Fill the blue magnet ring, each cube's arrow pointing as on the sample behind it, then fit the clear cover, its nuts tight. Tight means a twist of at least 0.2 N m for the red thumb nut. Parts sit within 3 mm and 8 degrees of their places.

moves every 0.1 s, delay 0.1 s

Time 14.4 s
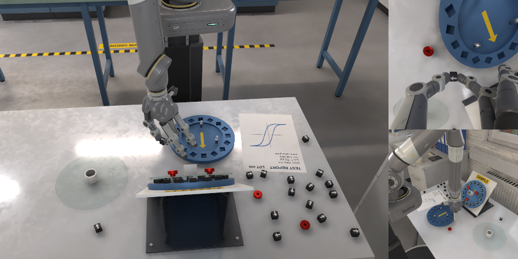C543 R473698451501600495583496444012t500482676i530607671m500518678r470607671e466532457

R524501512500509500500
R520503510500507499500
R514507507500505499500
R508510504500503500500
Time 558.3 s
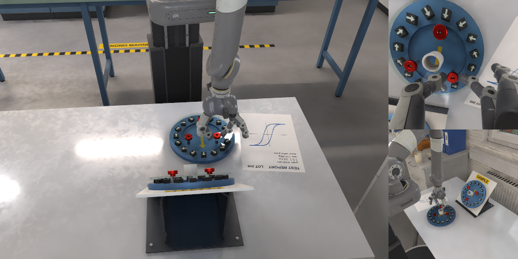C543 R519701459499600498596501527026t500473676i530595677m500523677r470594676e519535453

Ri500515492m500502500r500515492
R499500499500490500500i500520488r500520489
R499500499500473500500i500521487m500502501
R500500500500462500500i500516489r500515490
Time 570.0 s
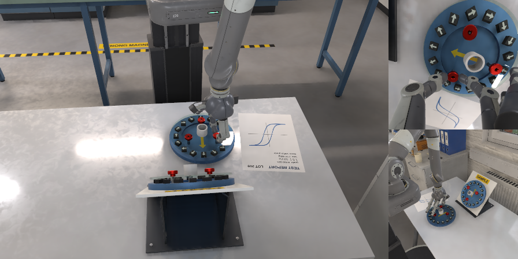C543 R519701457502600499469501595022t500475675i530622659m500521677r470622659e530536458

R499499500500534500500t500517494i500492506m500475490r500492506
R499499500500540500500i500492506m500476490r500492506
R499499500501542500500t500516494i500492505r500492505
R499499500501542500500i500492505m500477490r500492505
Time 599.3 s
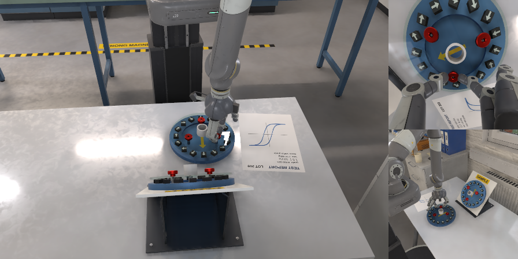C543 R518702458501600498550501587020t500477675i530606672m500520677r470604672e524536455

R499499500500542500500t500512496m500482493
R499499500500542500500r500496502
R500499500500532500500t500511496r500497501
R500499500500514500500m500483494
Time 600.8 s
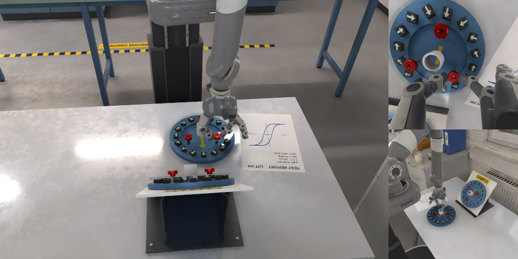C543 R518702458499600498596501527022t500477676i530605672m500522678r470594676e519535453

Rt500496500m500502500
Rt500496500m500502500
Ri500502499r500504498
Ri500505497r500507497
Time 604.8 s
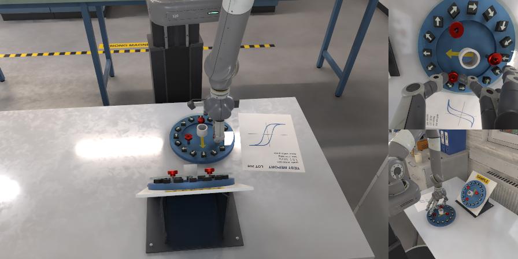C543 R518702457502600499503501600020t500477675i530612667m500520677r470611667e527536457

R500499501500541500500
R501499501500541500500i500494504r500493504
R501499500500541500500
R500499500500541500500t500517494i500497502m500476490
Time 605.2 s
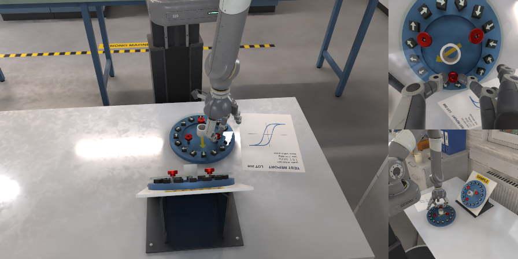C543 R518702458501600498563501578020t500476675i530604672m500520677r470603672e523536455

R500499500500541500500i500500499r500497501e487499495
R500499500500532500500
R500499500500514500500t500516494i500500499m500476490r500498501
R500499500500503500500i500496502m500477490r500497501
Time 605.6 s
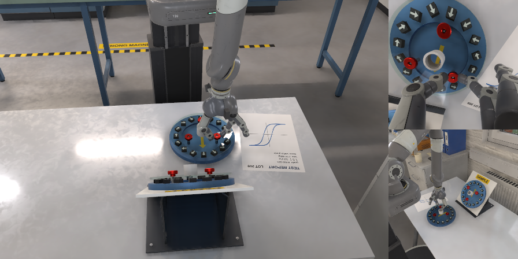C543 R519702459499600498595501530020t500477675i530601674m500520677r470598675e519536453

Ri500494503m500477491
Rt500515494i500494503m500478491
Rr500499500
hold
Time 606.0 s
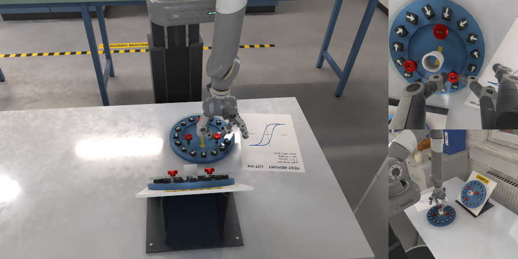C543 R518702459499600498596501528020t500477675i530596676m500520678r470595676e519536453

R500498500
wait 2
Rt500511496m500484494
Rt500504499m500494498
Rt500499500m500501500
Rt500498500m500502500
Rt500497500m500503500
Rt500496500m500504500
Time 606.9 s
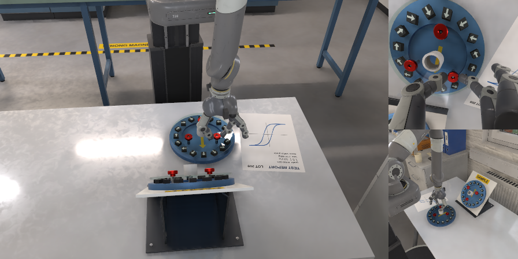C543 R519702459499600498596501528024t500475676i530595676m500522678r470594676e519535453

Rm500503500
Rt500498500i500510495m500503500r500510495
Ri500517491r500517491
Ri500519489r500517491
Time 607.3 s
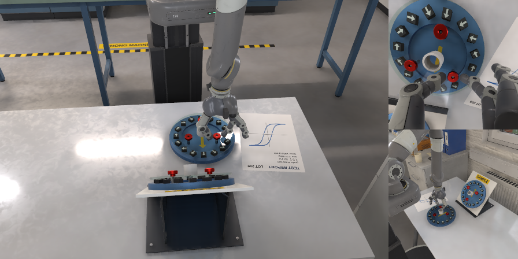C543 R519701459499600498596501528031t500471676i530596676m500526678r470596675e519535453

R500500500500497500500t500499500i500516489m500501500r500516490
R500500500500484499500i500512491r500514490
R500500500500469499500i500510492r500511491
R499500500501463499500i500507494r500507494
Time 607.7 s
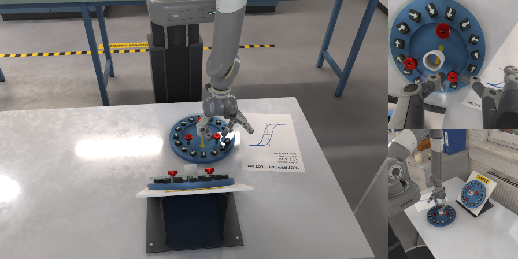C543 R519701459500600498593501538033t500471676i530618663m500527678r470617663e519535453

R500500500501462499500
R500500500501462499500r500505496
R500500500501463500500i500502498
R500500500501463500500r500503497
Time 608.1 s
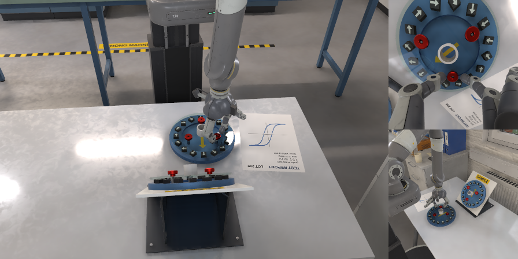C543 R518702458502600500556499583033t500470676i530623659m500527678r470622659e520535454

R500500500501465500500i500503497
R499500500500479500500
hold
R500500501500500500500
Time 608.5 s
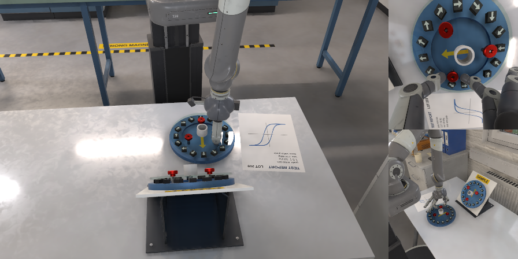C543 R518702457502600502512498599033t500470676i530622659m500527678r470625657e523535455

hold
R500500500
R500501500
hold
R500501500
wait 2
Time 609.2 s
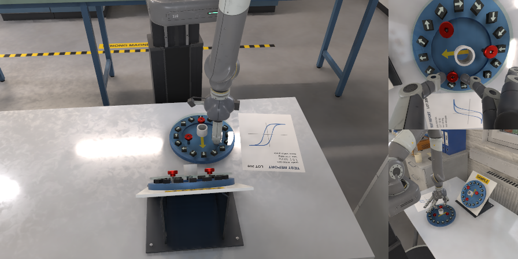C543 R518702458502600502512498599033t500471676i530622659m500527678r470625657e523535455

Rt500505500i500503498m500495500
hold
Rm500495500
Rt500505500m500495500
Rt500505500m500495500
Rm500494500
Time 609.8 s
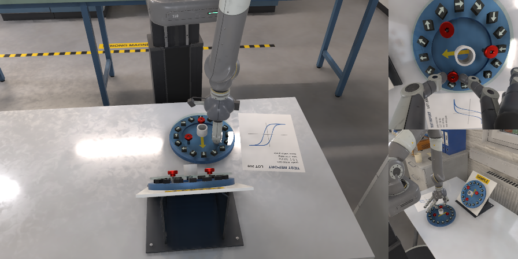C543 R518702457502600502512498599026t500474676i530624657m500523679r470625657e523535455

Rt500506499m500493499
Rt500507499m500492499
hold
Rm500491499
Rt500508499
R500502501501503500500m500490498
R500502501501509500500m500489498
R500502501500514500500t500509498
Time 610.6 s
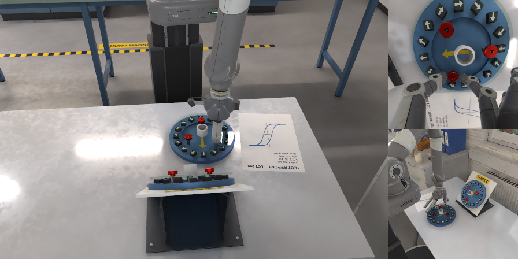C543 R518701457502600502514498599025t500474677i530625657m500522681r470625657e523535455

R500502501500516500500m500488497
R500502501501516500500t500509498m500487497
R499502500501516499500
R500502500500512499500t500504498m500492497
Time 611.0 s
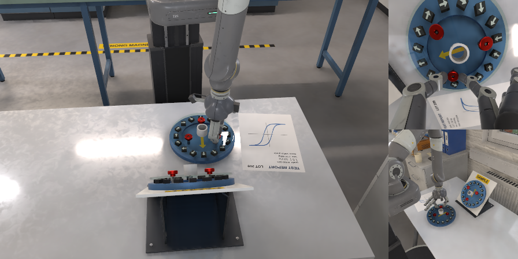C543 R518702458502600501535498594020t500476677i530625657m500519681r470625657e522535454

R500502500500506500500t500513495i500496503m500478490r500496503
Rt500523490i500493506m500463481r500493506
Rt500531485i500492506m500454472r500493506
Ri500492506m500455473r500492506
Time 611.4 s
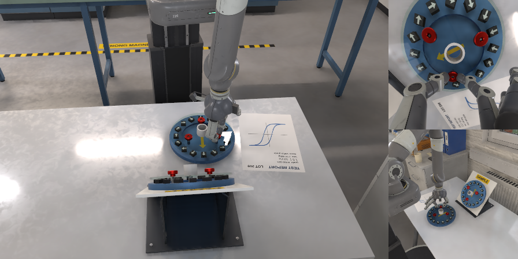C543 R518702458502600501545498589014t500479676i530621659m500516679r470622659e521535454

Rt500529486i500492506r500492506
Ri500492505r500492506
R500502500i500492505r500492505
Ri500492505r500492505
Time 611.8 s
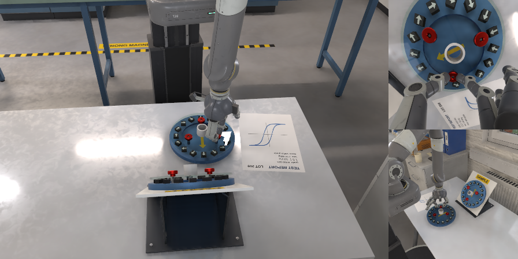C543 R518702458503600501545498589013t500480675i530612667m500516679r470613666e520536453

R500502500i500492504r500492505
Ri500493504r500492505
Ri500493504r500492504
Rr500494503
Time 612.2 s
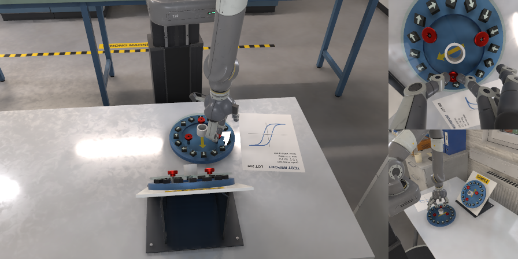C543 R518702458503600501545498589012t500481675i530602672m500516679r470603672e520536453

Ri500494503r500496502
R499502500500504500500r500496502
R499502500500509500500
R500502500500512500500
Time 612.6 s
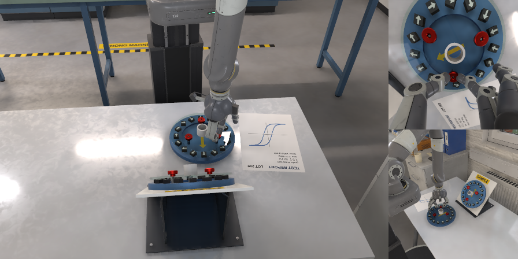C543 R518702458503600501547498588013t500481675i530596675m500517679r470597676e520536453

R500501500500512500500
R500501500500511500500
R500501499500511500500t500525489i500499501m500458476r500499500
R500501499500507500500t500527487m500454473
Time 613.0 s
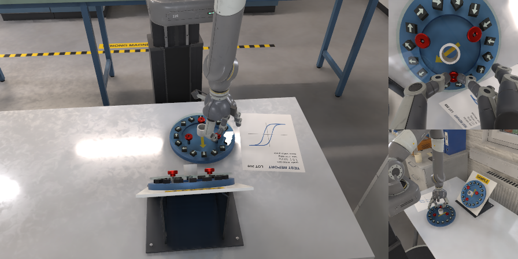C543 R518702458503600501562497579012t500482675i530595676m500517679r470595677e519536453

hold
R500501500
Rr500501500
hold
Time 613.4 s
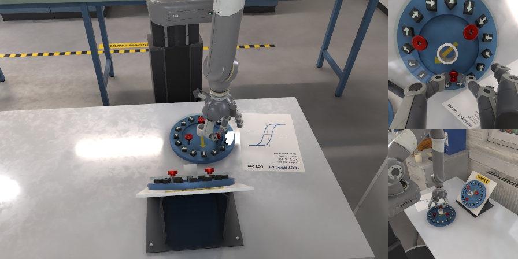C543 R518702458503600501566497575013t500482675i530594677m500518679r470594677e518536452

hold
R500501501500504500500
R500501500499508500500
R499501501499510500500
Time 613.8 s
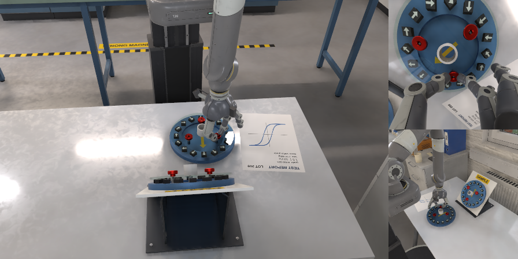C543 R518702458503600501568497573012t500482675i530594677m500517679r470595677e517536452

R500501500500509500500
R500501500500505500500
R500501500500502500500
hold
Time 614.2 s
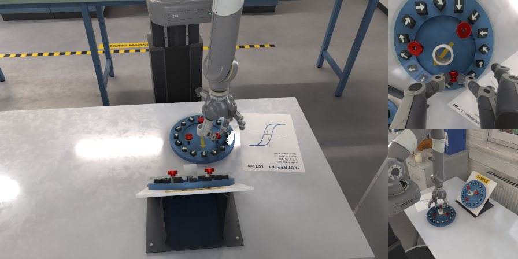C543 R518702458503600501576497565012t500482675i530594677m500517679r470595677e517536452

hold
R500501500500506500500
R500501500500513500500e497501498
R500501500499515500500e496501497
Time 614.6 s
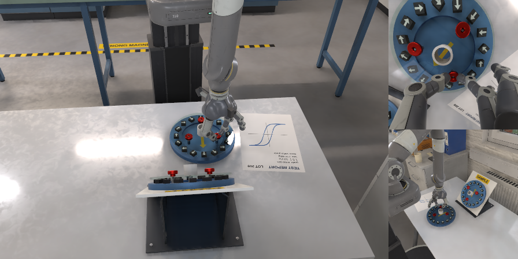C543 R518702458503600501579497562013t500481675i530594677m500517679r470595677e516536452

R500501500499515500500e497502498
R500501500500516500500e497502498
R500501500500515500500e497501498
R499501502500509501500e498501499
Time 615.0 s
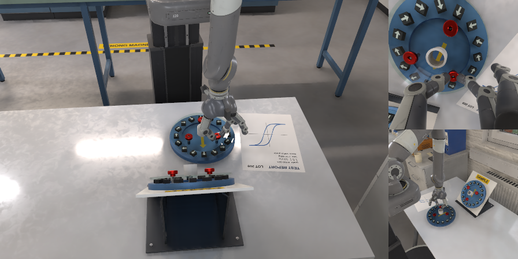C543 R519702458503600499591497542012t500481675i530594677m500516679r470595677e515536451

R499501503e500501500
Re501502499
R498501506501500500500
hold
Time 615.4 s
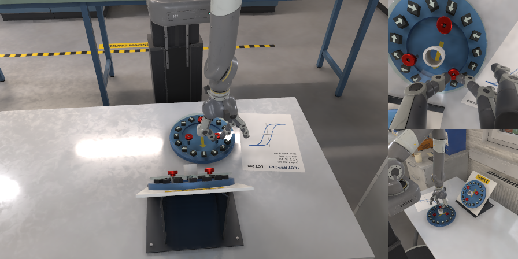C543 R519702457503600498594498535008t500483674i530594677m500514678r470595677e514536451

Rt500519491m500470481
Ri500501499
Rt500510495i500508496m500482489r500508496
Rt500494501i500519489m500506500r500520488
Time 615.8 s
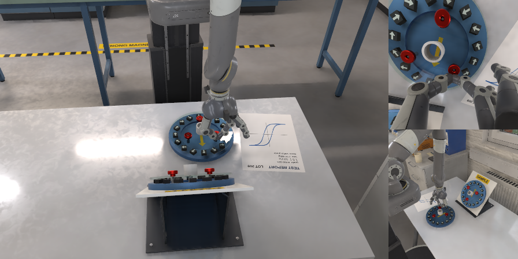C543 R519702457503600498594498534000t500489672i530594676m500503674r470595677e514536451

Rt500482503i500522487m500523503r500521487
R498500507t500481503m500525504r500516489
Rt500485503i500513490m500528505r500513490
Ri500510492m500524504r500510493
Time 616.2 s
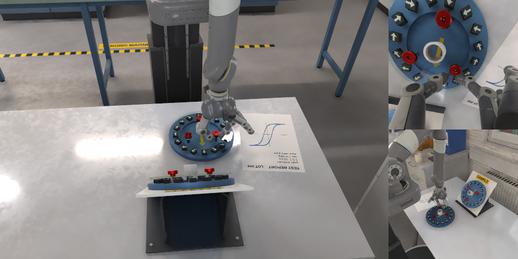C543 R519702458503600499594498534022t500475675i530616664m500520676r470616664e513536450

Ri500507494m500508501
Rm500499500
R500501503500496500500m500494499r500501499
R500501510500488500500m500495500
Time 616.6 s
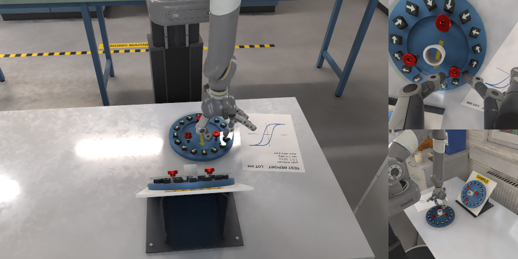C543 R518702459503600499594498535039t500470676i530624657m500532678r470624657e514536451

R500501511500481500500
R499501506500477499500m500499500
R499501502501475499500
R500501499501474500500
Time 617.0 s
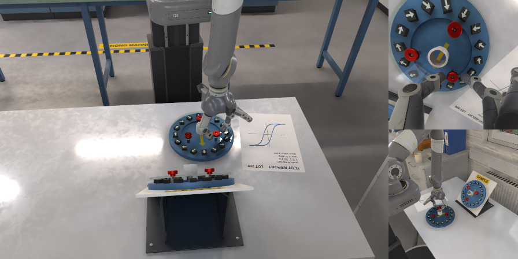C543 R518702462503600500579498561035t500470676i530624657m500528678r470624657e517536452

R501501499500474500500
R501502499500474500500
R500502499500474500500
R500501499500474500500
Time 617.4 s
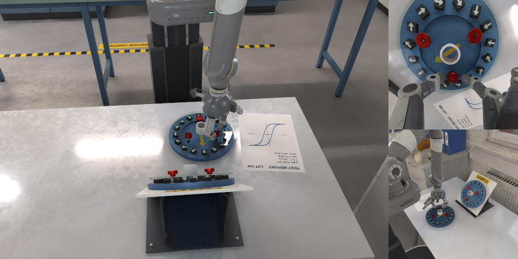C543 R518702461502600501549498587035t500470676i530624657m500528678r470624657e520536453

R501502500500474500500
R501502500501475499500
R501502500501481499500
R500502500500491500500
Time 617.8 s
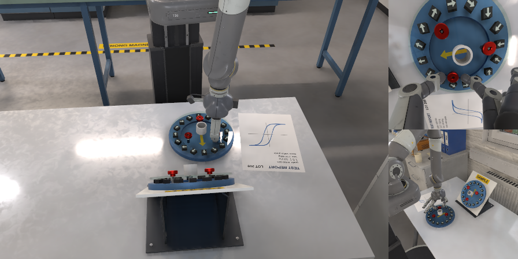C543 R518702461502600502513498599035t500470676i530624657m500528678r470625657e524536455

hold
hold
hold
R501502500t500505500m500495500
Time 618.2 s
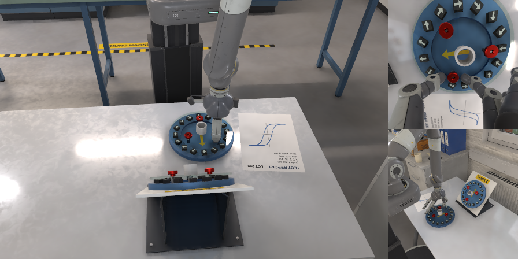C543 R518702461502600501509499600035t500470676i530624657m500528678r470625657e526536456

R501502501501500500500
R501502501
Rt500505500m500495500
Rt500505500m500495500
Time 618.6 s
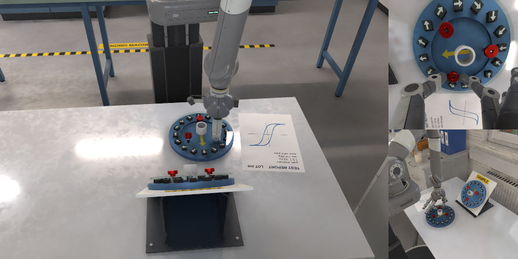C543 R518702461502600501509498600027t500473676i530624657m500524678r470625657e526536456

hold
Rt500505499i500499501m500492498r500499501
R500502500t500515495i500495504m500477491r500494505
Rt500522490i500493506m500466483r500493506
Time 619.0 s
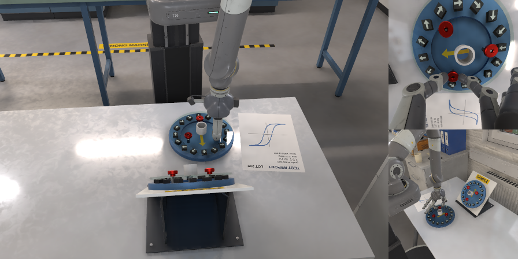C543 R518702461502600502508498600019t500477675i530624657m500520678r470624657e526536456

Rt500519492i500492506m500471486r500492506
Rt500515494i500492506m500477490r500492506
Rt500512496i500492506m500481492r500492506
Rt500511496i500492505m500483493r500492505
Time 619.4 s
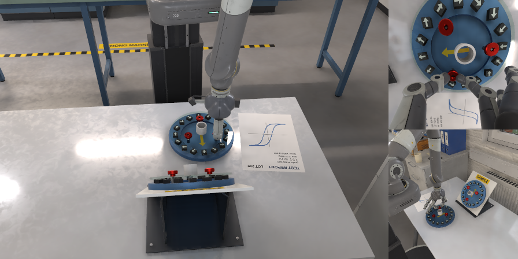C543 R519702461502600502508498600013t500480674i530615664m500516676r470615665e525536455

Rt500510497i500492505m500484494r500492505
Rt500509497i500492505m500485495r500492505
R496501500500504500500t500508497i500492505m500486495r500492505
R495501500500510500500i500492504m500486495r500492505
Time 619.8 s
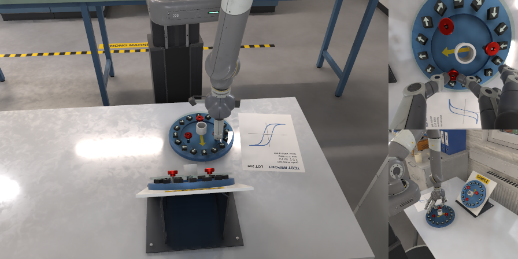C543 R519702461502600502509498600013t500480674i530606670m500516677r470605671e525536455

R496501500501514500500t500507498i500492504m500488496r500492504
R496501500501516501500i500493504m500489496r500494503
R496501500500516501500
R496500500500516500500t500507498r500497501
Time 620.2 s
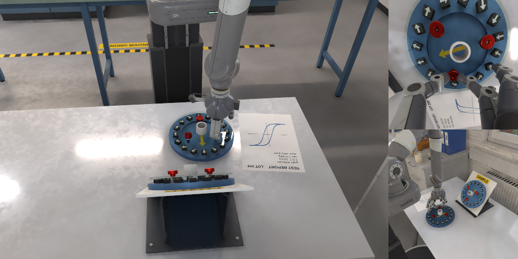C543 R519702460502600502529498596014t500480675i530597675m500517677r470597675e523536454

R496500501500512500500
R497501500500506500500
Rt500506498m500488496
Rm500488496
